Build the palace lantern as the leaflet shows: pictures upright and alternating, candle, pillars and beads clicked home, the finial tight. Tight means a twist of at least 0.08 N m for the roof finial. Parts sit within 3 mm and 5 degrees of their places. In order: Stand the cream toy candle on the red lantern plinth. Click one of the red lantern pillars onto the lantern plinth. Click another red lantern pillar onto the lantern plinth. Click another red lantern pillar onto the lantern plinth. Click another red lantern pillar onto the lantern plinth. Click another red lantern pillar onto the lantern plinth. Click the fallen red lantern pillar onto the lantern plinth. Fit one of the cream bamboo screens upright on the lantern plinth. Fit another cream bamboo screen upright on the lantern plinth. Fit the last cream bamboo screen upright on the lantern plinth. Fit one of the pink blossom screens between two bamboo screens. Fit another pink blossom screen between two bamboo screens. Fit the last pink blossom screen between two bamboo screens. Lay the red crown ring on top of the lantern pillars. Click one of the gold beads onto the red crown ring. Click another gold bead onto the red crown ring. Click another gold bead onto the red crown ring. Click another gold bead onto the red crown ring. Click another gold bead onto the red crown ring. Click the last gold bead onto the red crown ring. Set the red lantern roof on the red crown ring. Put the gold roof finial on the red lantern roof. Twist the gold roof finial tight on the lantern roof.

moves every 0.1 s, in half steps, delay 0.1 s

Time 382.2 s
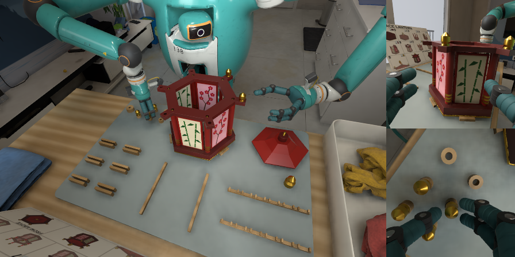C548 R444625393500600500544500410023t500480645i512519647m488520647e380540420 L545598368402500481481500598089t500554645i512447646m488447647e619525389

R500500500
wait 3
Rt500504500i500495500m500494500
hold
Rt500504501i500495500m500494500
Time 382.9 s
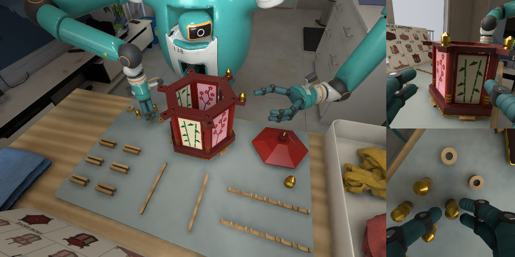C548 R444625393500600500544500410019t500481645i512517647m488517647e380540420 L545598368402500481481500598089t500554645i512447646m488447647e619525389

Rt500504501i500495500m500494500
Rt500505500i500495500m500494500
Rt500501500i500495500m500494500
Rt500504498i500498499m500496498
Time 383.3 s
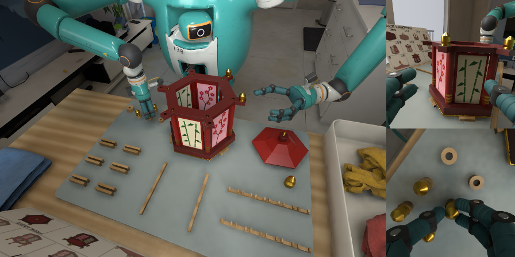C548 R444625393500600500544500410011t500485646i512513647m488512647e380540420 L545598368402500481481500598089t500554645i512447646m488447647e619525389

Rt500511495i500493497m500492496
Rt500518492i500489495m500489494
Rt500519491i500487494m500487494
Rt500517492
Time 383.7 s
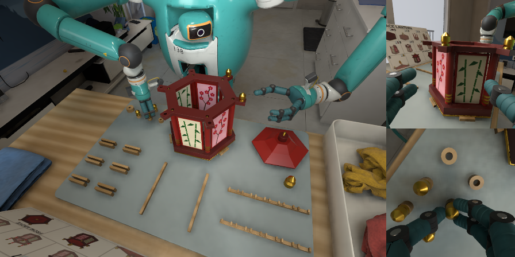C548 R444625393500600500544500410007t500487645i512511647m488510647e380540420 L545598368402500481481500598089t500554645i512447646m488447647e619525389

Rt500511495i500491496m500491496
hold
R500498500
R500490500
R500480500
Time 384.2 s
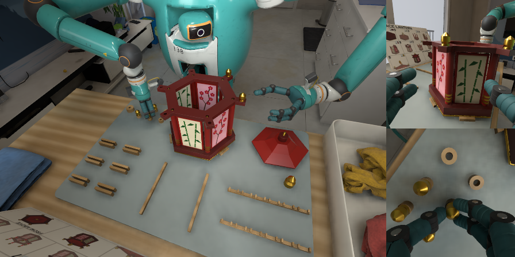C548 R444625393500600500544500410007t500487645i512511646m488510646e380540420 L545598368402500481481500598089t500554645i512447646m488447647e619525389

R500468500
R498448500
R496424502
R496406502e490436516
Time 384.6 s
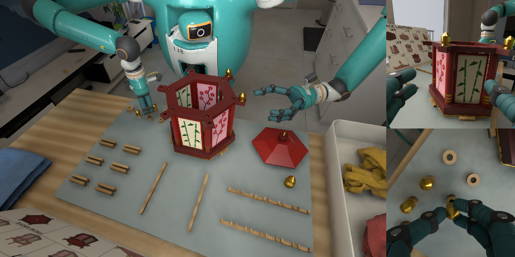C548 R444618393500600500544500410007t500487645i512511646m488510646e379536421 L545598368402500481481500598089t500554645i512447646m488447647e619525389

R498398500t500512495i500490496m500490496
R498396498500500498500t500514494i500489495m500489495
R500396500t500516493i500488495m500488495
R504400496i500487495m500487495
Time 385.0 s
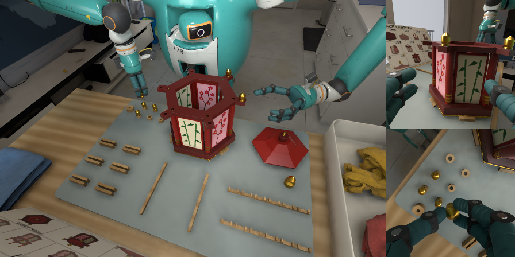C548 R444596393501600499544499410007t500487645i512511646m488510646e377523425 L545598368402500481481500598089t500554645i512447646m488447647e619525389

R514406488498500500500
R532424474e528456484
R552444455500500498500t500513494i500489495m500489495
R567466439500500498500t500512495i500490496m500490496
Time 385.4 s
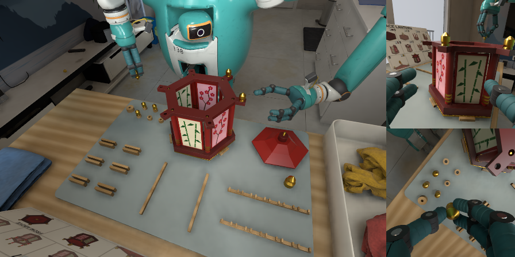C548 R448575389501600498544498410006t500487645i512511646m488510647e383511423 L545597368402500481481500598089t500554645i512447646m488447647e618525388

R573486433t500511496i500491496m500491496
R575494429
R575498427
R575500427t500513495i500490496e579500445
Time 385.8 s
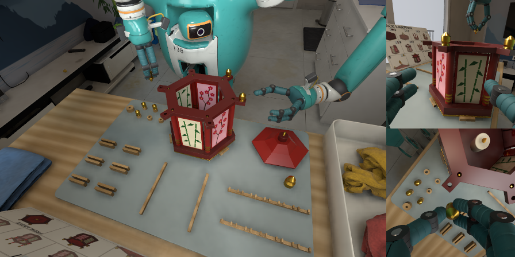C548 R462572376502600498544498410007t500487645i512511646m488510647e394511411 L545598368402500481481500598089t500554645i512447646m488447647e618525388

R577502429t500514493i500489495m500489495
R577502431t500516493i500488495m500488495
R577498429496500498500t500516492i500487494
R577502429m500487494
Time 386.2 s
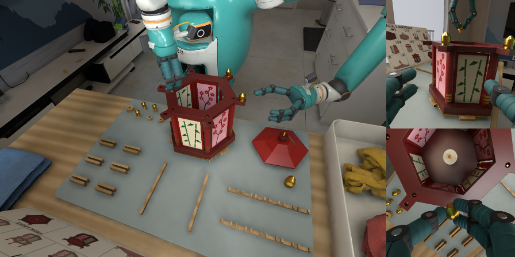C548 R481572359502600499544498410006t500487645i512511646m488510647e418513398 L545597368402500481481500598089t500554645i512447646m488447647e619525389

R575502429
R571502433e602510483
R561506441
R544512458
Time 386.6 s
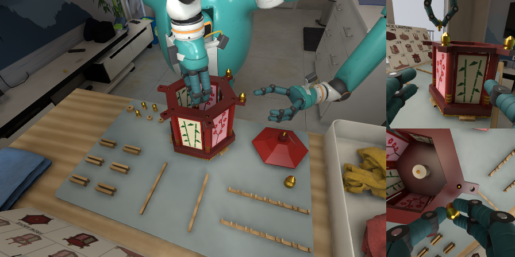C548 R497572345502600498544497410006t500487645i512511646m488510646e440516394 L545598368402500481481500598089t500554645i512447646m488447647e619525389

R522522478
R506526490t500513494i500489495m500489495
R500524496t500511496i500491496m500491497
R498518500498500500500
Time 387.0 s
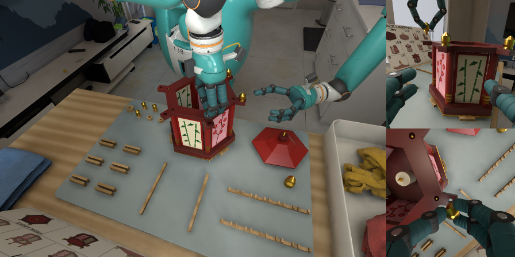C548 R501576340503600498544497410006t500487645i512511646m488510646e445519393 L545598368402500481481500598089t500554645i512447646m488447647e619525389

R500510500
R500506500m500491496
hold
hold
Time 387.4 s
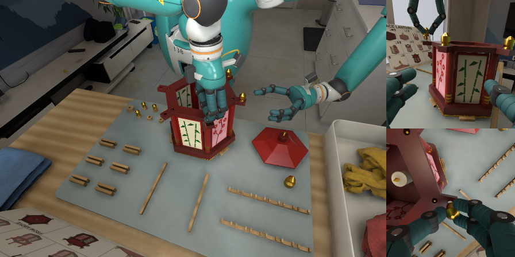C548 R501579340503600497544496410007t500487646i512511646m488510647e445520393 L545598368402500481481500598089t500554645i512447646m488447647e619525389

hold
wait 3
R500500502502502502500
R500502502
R502502502502502502500
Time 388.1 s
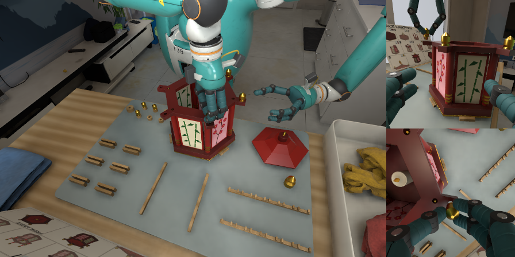C548 R501579340502600497543497410007t500487646i512511646m488510647e445520393 L545598368402500481481500598089t500554645i512447646m488447647e619525389

hold
R500502500
hold
hold
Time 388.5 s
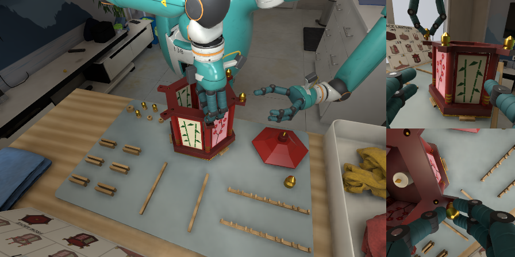C548 R501579341501600498543498410007t500487646i512511646m488510647e446521393 L545598368402500481481500598089t500554645i512447646m488447647e619525389

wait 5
R500500502
R500502502
hold
R500504498
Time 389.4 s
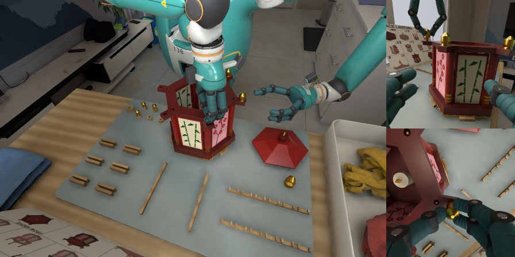C548 R501580341501600498543498410007t500487646i512511646m488510647e446521393 L545598368402500481481500598089t500554645i512447646m488447647e619525389

R500504498
R500506500
R500506500
R500506500
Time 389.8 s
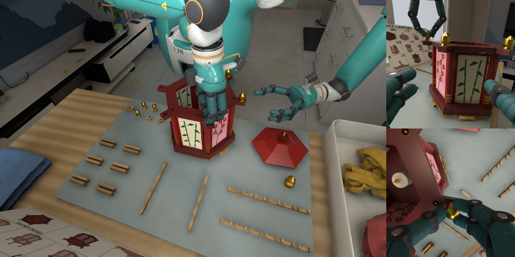C548 R501581341501600498543498410006t500487646i512511646m488510647e446521393 L545598368402500481481500598089t500554645i512447646m488447647e619525389

R500506500
R500506500
R500504500
hold
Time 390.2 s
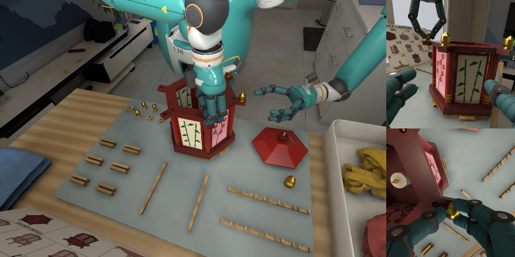C548 R501582341501600498543498410006t500487646i512511646m488510647e445522393 L545598368402500481481500598089t500554645i512447646m488447647e619525389

R500504500
hold
Rt500512495i500490496
R500504502t500514494i500489496m500490496
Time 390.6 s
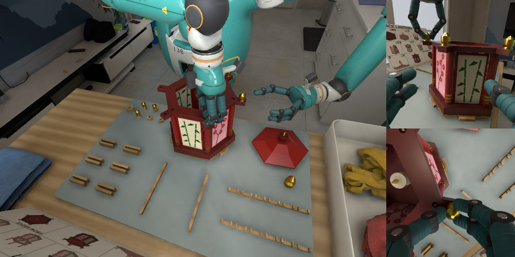C548 R501582341501600498543498410006t500487645i512511646m488510646e445522393 L545598368402500481481500598089t500554645i512447646m488447647e619525389

Rt500516493i500488495m500488495
R500500500t500516492i500487494
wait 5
Rt500514494i500488495
R500498500t500510495i500491496m500491496
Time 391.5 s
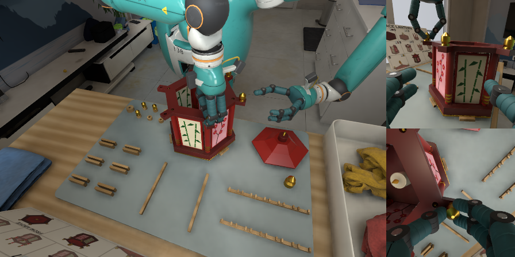C548 R501582341501600498543498410006t500487645i512511646m488510646e445522393 L545598368402500481481500598089t500554645i512447646m488447647e619525389

hold
hold
R500498500t500511496
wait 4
Rt500506498i500496499m500496499
Rt500500499i500499500m500499500
Rt500498500i500501500m500501500
Rt500497500i500503500m500503500
Rt500497500i500504500m500504500
Rt500495500i500506500m500508500
Rt500497500i500505500m500508500
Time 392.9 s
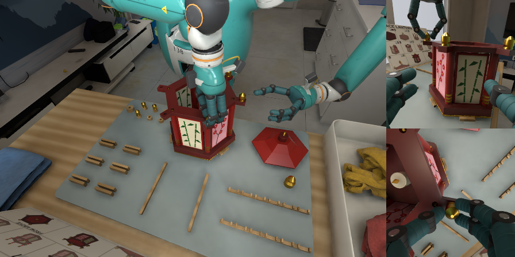C548 R501582341501600498543498410014t500483646i512515647m488514647e445522393 L545598368402500481481500598089t500554645i512447646m488447647e619525389

Rt500498500m500505500
Rm500501500
hold
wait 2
R500490500
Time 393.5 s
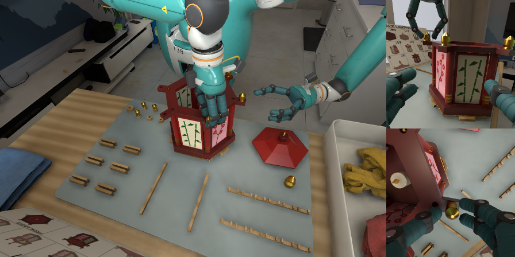C548 R501582341501600498543498410022t500480646i512519647m488519647e445522393 L545598368402500481481500598089t500554645i512447646m488447647e619525389

R500476500
R496462504
R486456512
R466462526
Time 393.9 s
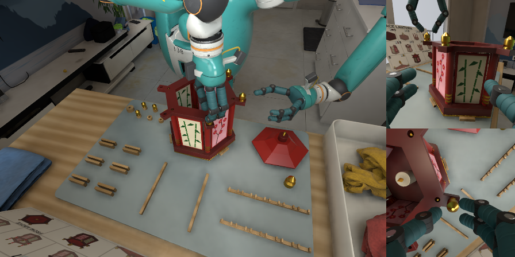C548 R500575342501600498543498410022t500480646i512519647m488519647e444518393 L545598368402500481481500598089t500554645i512447646m488447647e619525389

R442480547
R427496561e394482515
R421502565
R419502565
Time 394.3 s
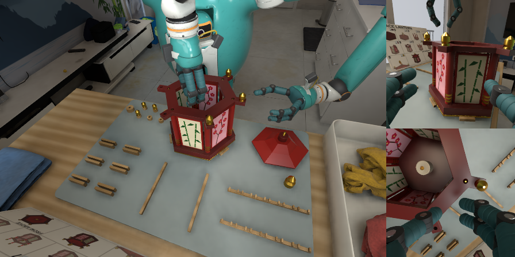C548 R488572352501600497543497410022t500480646i512519647m488519647e429515395 L545598368402500481481500598089t500554645i512447646m488447647e619525389

R421502565
R421500565504498502500e412490539
R421500565
R423500565
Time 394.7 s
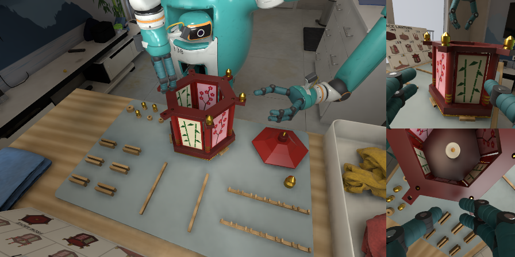C548 R468572367501600498544498410022t500480646i512519647m488519647e403513405 L545598368402500481481500598089t500554645i512447646m488447647e619525389

R421500565
R421500565e423494563
R423502565
R425512563
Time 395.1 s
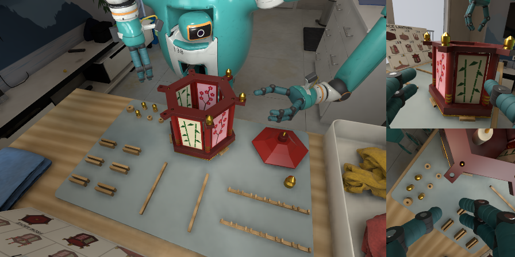C548 R451572381501600498544498410022t500480646i512519647m488519647e385512418 L545598368402500481481500598089t500554645i512447646m488447647e619525389

R431526559
R439546553
R444564547502500502500
R452578538e466530542
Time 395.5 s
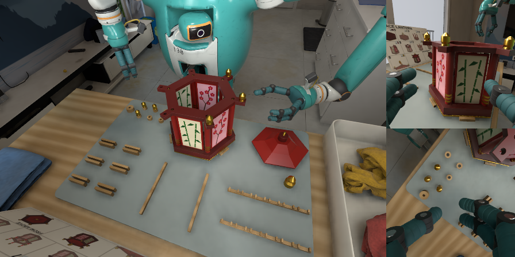C548 R439580392501600499544498410022t500480646i512519647m488519647e376515429 L545598368402500481481500598089t500554645i512447646m488447647e619525389

R466584526
R480592516
R492596508
R500592502
